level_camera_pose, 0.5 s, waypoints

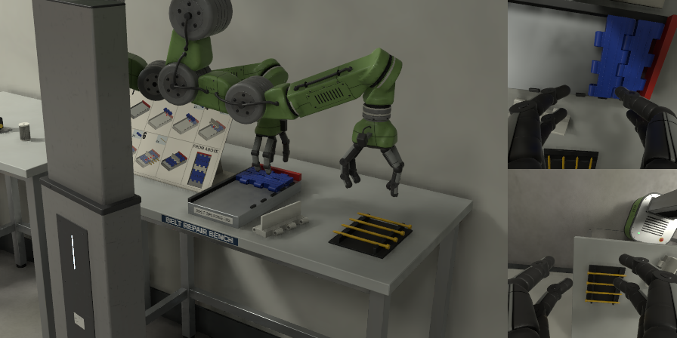R 265 565 1426, 0 100 0, -89 0 46, 87, tips 18 -59 147, 18 44 146, -18 38 146, -18 -37 147. L 55 675 1844, 2 100 2, 48 -2 88, 60, tips 18 38 147, 18 -38 147, -18 -45 147, -18 59 147. Base. Camera 795, 0 35 94, 100 -1 0
R566641606500600500411500546087t500500500i500500500m500500500r500500500 L514669711502600502548498588060t500500500i500500500m500500500r500500500 B500500500

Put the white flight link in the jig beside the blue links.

R566641606500600500411500546086i500500499 L514667710500600500544500590059
